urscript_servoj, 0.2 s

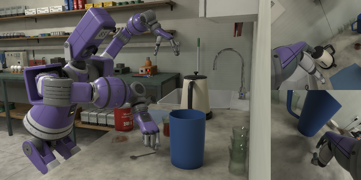R joints 128 45 -102 106 -124 90 -75, 572 -219 20, 0 0 -100, 74 -67 0, 9, tips 18 29 106, 18 64 107, 6 43 74, -10 40 66. L joints 21 128 42 101 113 -74 36, 476 267 340, 0 0 -100, -100 0 0, 96, tips 15 12 123, 21 -106 124, 4 -106 125, -13 -107 122. Torso joints 357. Camera 888 -1010 415, -42 89 -20, 91 42 -4
servoj([2.2269, 0.7860, -1.7868, 1.8482, -2.1615, 1.5730, -1.3092]) # right
rq_move(230) # right
set_thumb([0.018, 0.029, 0.106]) # right
set_index([0.018, 0.064, 0.107]) # right
set_middle([0.006, 0.043, 0.074]) # right
set_ring([-0.010, 0.040, 0.066]) # right
servoj([0.3712, 2.2426, 0.7341, 1.7701, 1.9725, -1.2992, 0.6264]) # left
rq_move(0) # left
set_thumb([0.015, 0.012, 0.123]) # left
set_index([0.021, -0.106, 0.124]) # left
set_middle([0.004, -0.106, 0.125]) # left
set_ring([-0.013, -0.107, 0.122]) # left
set_torso([0.357])

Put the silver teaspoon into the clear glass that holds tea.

servoj([2.2129, 0.7860, -1.7918, 1.8486, -2.1767, 1.5624, -1.2997]) # right
set_index([0.018, 0.065, 0.107]) # right
servoj([0.3721, 2.2427, 0.7345, 1.7698, 1.9727, -1.2997, 0.6261]) # left
